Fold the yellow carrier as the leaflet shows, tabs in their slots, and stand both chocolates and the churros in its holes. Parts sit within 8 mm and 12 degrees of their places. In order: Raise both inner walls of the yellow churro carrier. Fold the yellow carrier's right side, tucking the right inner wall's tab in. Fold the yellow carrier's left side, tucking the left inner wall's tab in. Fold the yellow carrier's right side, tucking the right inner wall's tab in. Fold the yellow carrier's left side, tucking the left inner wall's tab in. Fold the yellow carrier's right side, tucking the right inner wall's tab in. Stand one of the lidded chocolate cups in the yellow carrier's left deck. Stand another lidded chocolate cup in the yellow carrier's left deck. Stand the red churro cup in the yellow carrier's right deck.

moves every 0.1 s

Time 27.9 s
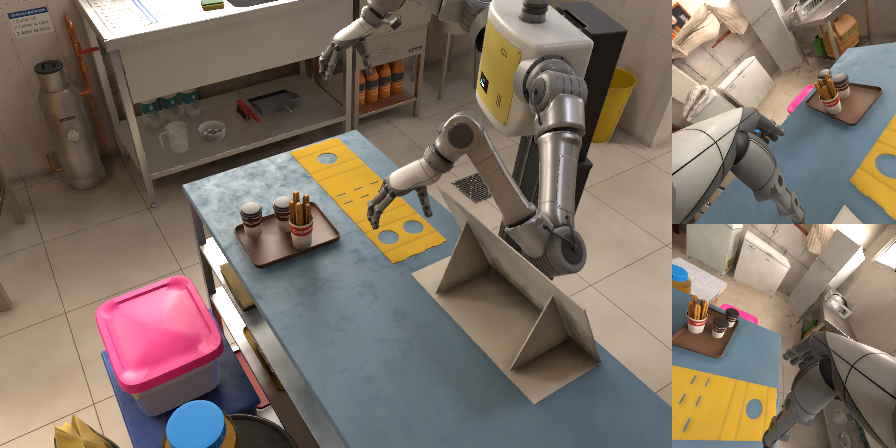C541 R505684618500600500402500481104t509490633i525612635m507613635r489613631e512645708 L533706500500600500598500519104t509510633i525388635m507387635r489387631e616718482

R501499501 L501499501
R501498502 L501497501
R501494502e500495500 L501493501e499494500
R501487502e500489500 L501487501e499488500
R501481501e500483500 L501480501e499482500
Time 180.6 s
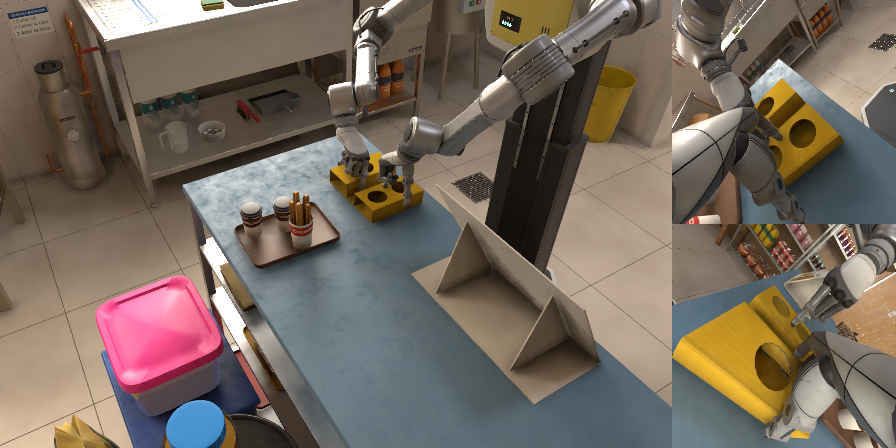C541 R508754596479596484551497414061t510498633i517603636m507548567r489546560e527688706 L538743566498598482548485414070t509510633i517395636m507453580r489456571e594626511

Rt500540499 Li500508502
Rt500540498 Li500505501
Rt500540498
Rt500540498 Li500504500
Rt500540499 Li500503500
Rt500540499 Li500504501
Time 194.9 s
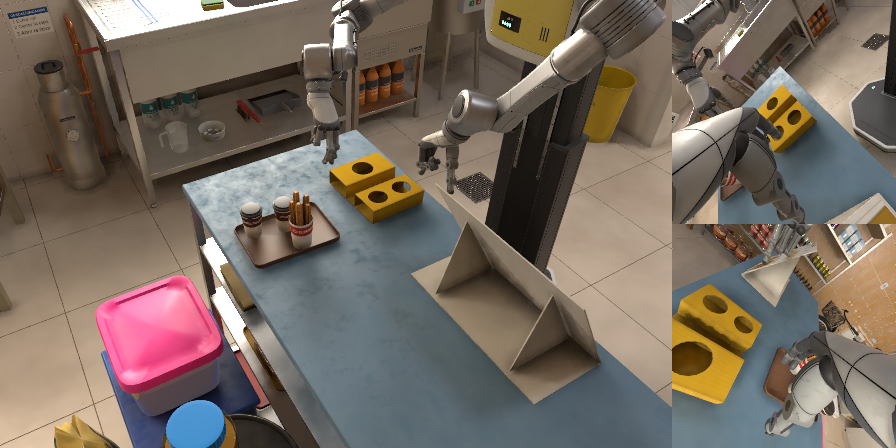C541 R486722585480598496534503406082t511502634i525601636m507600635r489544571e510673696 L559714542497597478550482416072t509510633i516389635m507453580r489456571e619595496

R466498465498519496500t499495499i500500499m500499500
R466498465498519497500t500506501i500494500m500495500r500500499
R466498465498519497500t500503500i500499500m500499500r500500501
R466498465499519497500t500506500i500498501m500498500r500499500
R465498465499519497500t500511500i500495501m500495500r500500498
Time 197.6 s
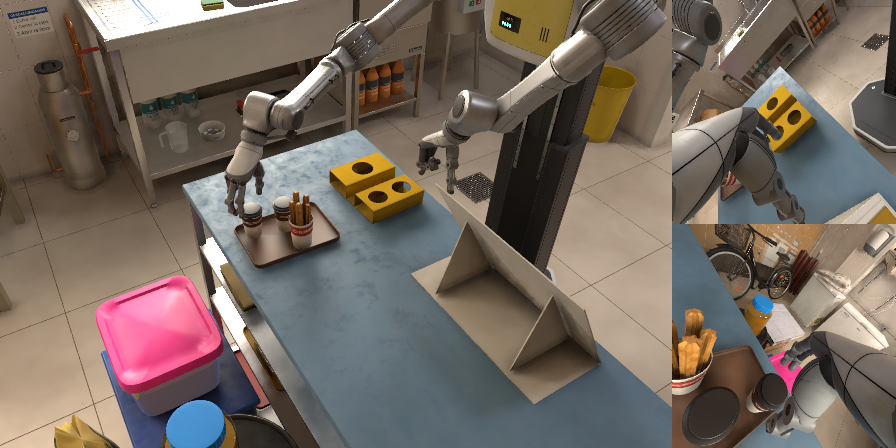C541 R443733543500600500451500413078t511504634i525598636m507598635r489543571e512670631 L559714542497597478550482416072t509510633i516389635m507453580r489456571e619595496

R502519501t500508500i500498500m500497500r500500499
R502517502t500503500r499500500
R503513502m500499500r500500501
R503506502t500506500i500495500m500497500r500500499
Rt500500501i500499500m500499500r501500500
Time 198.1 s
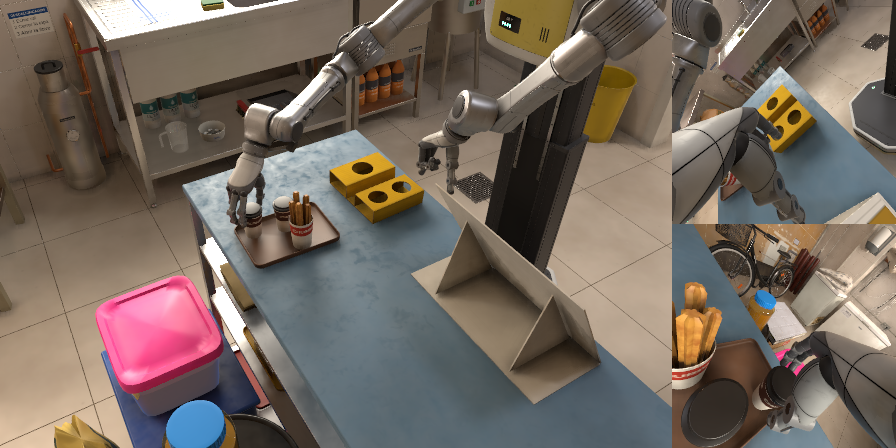C541 R443741543500600500451500413067t512511634i525594636m507595635r489543571e515670626 L559714542497597478550482415072t509510633i516389635m507453580r489456571e619595496

Rt500501500
Rt500501500i500499500m500498500r500500501
Rt501506500i500495500m500495500
Rt501508500i500491500m500491500
Rt502510500i500490500m500490500
Rt501509500i500489500m500489500
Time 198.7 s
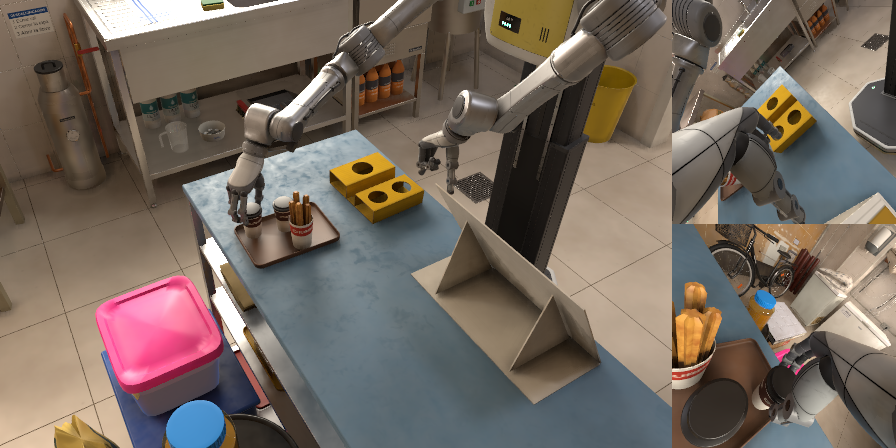C541 R443741543500600500451500413050t513519634i525585636m507584635r489543572e515670626 L559714542497597478550482415072t509510633i516389635m507453580r489456571e619595496

Rt500499500i500501500m500500499
Rt500505499i500500499m500500499r500500498
Rt501514497i499496499m500497498r500500497
Rt501518496i499492499m500492498r500500497
Rt500515497r500500497
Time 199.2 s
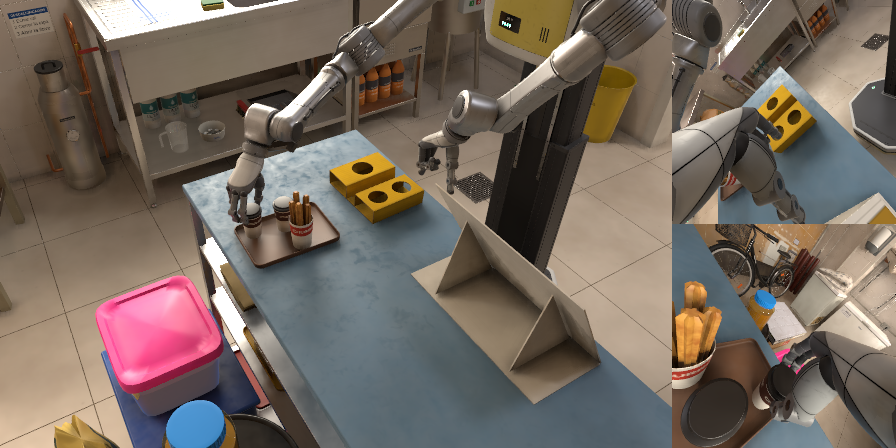C541 R443741543500600500451500413046t514522633i525585635m507584635r489543569e515670626 L559714542497597478550482415072t509510633i516389635m507453580r489456571e619595496

Rt501517497i499487499m500488498r500500497
Rt501517497r500500497
Rt501517497r500500497
Rt501519496i499490498r500501497
Rt501519496m500491498r500501497
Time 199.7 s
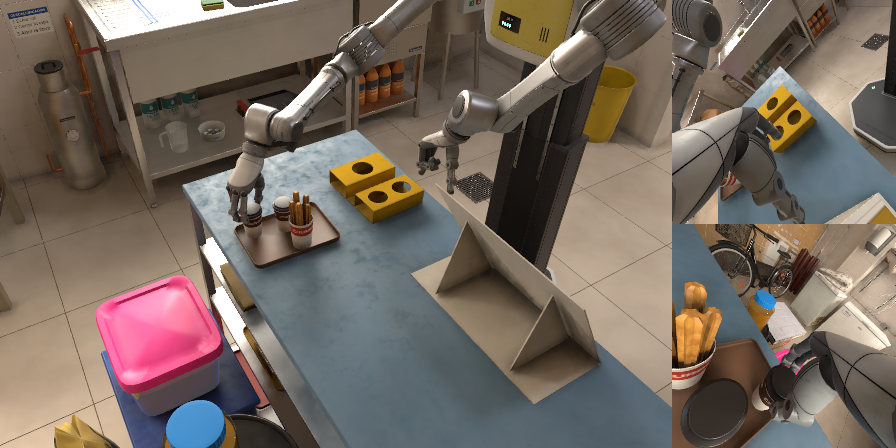C541 R443741543500600500451500413046t514520634i526583635m507582635r489544564e515670626 L559714542497597478550482415072t509510633i516389635m507453580r489456571e619595496

Rt501519496r500501497
Rt501519496r500501498
R503497502t501519496
Rt501519496r500502499
Rt501519496
R503498502t501519496
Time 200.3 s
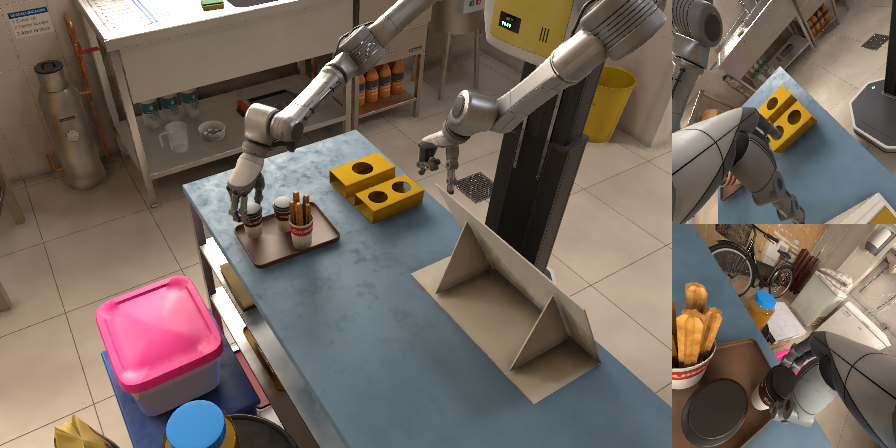C541 R443741543500600500451500413046t514521634i526583635m507582635r489547561e515670627 L559714542497597478550482415072t509510633i516389635m507453580r489456571e619595496

R503490502t501519496
R503476502t501519496
R503461502t501519496
R503450502t501519496
R508446503t501519496
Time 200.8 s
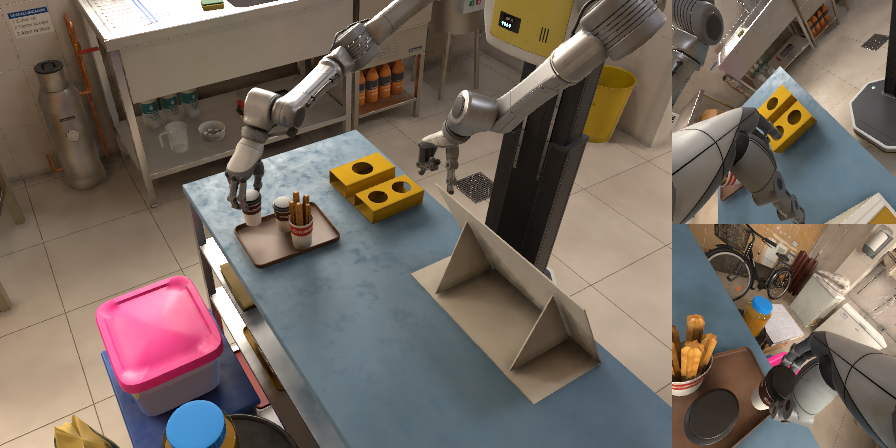C541 R444728543500600500451500413046t514521634i526583635m507582635r489547560e511670634 L559714542497597478550482415072t509510633i516389635m507453580r489456571e619595496

R520449506t501519496
R535464510t501519496
R547481514t501519497
R554494516t501519497
R557498517t501519496e510523528
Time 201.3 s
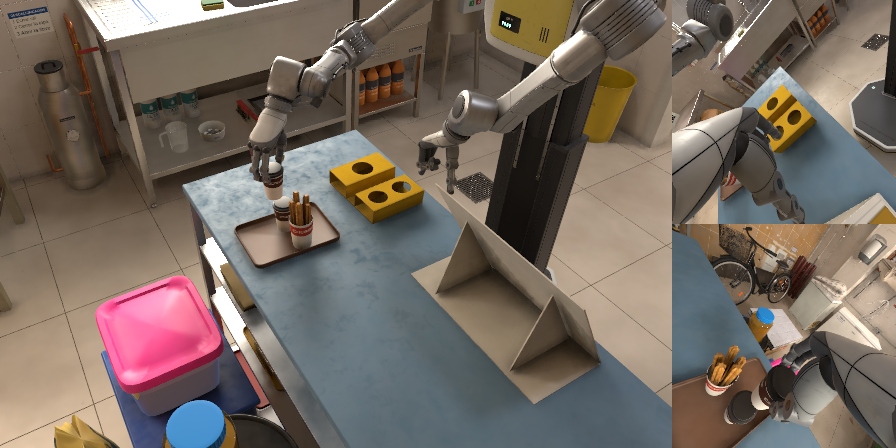C541 R461712548499600500451499413046t514520634i526583635m507582635r489547560e511678649 L559714542497597478550482415072t509510633i516389635m507453580r489456571e619595496

R557499516t501519496
R557500516t501519496
R557501516t501519496
R557501517501500499500t501519496
R557500516t501519496
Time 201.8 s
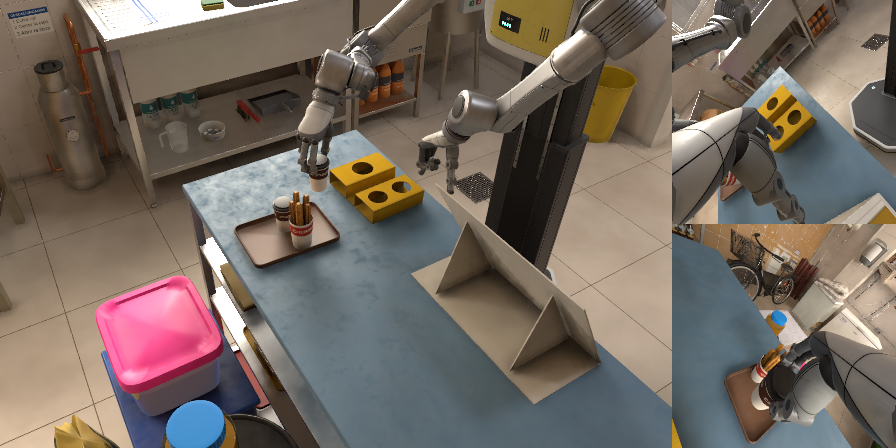C541 R489712557499600500451499413046t514521634i526583635m507582635r489547560e518689662 L559714542497597478550482415072t509510633i516389635m507453580r489456571e619595496

R557499516t501519496
R557500516t501519496
R557500516t501519496m499490497
R555506516t501519496
R550517514t501519496
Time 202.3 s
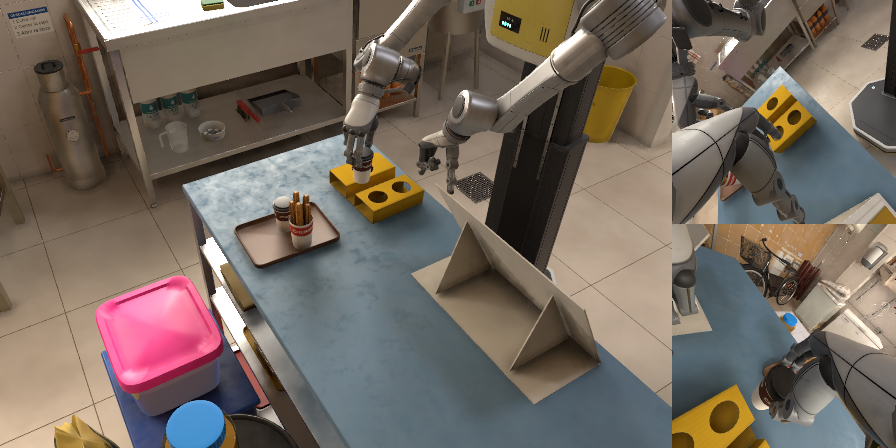C541 R517713565499600499451499413046t514520634i526583635m506582635r489547560e528699668 L559714542497597478550482415072t509510633i516389635m507453580r489456571e619595496

R538528511t501519496
R520533506t500519496
R506527502t500519496
R501513500t500519496
Rt500519496
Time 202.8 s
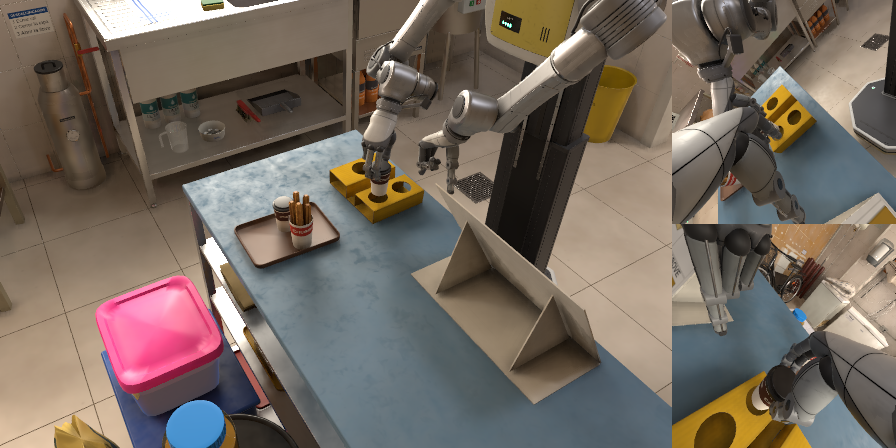C541 R526726568500600500451500413046t514520634i526583635m506582635r489547560e537705673 L559714542497597478550482415072t509510633i516389635m507453580r489456571e619595496

Rt500519496
Rt500519496
Rt500519496
Rt500519496
R499500500t500519496
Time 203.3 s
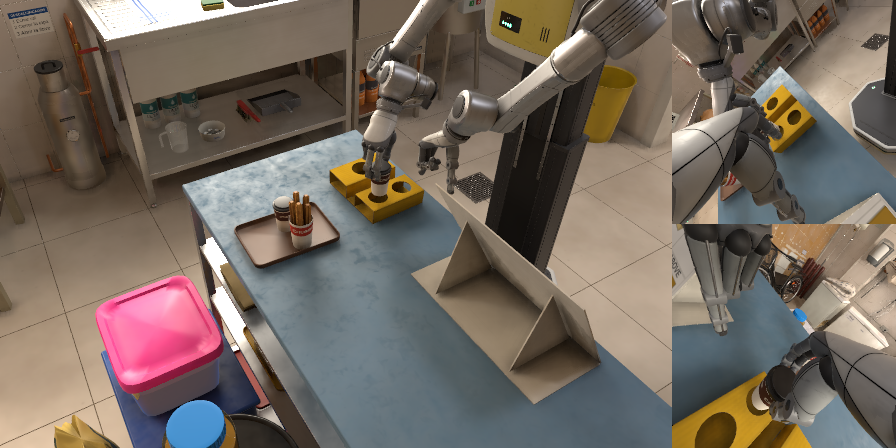C541 R526725568500600500451500413046t514520634i526583635m506582635r489547560e537705673 L559714542497597478550482415072t509510633i516389635m507453580r489456571e619595496

Rt500519496
Rt500519496
Rt500519496
Rt500519496
R501500501t500519496
R501506501t500519496e498498502
R500513502t500519496
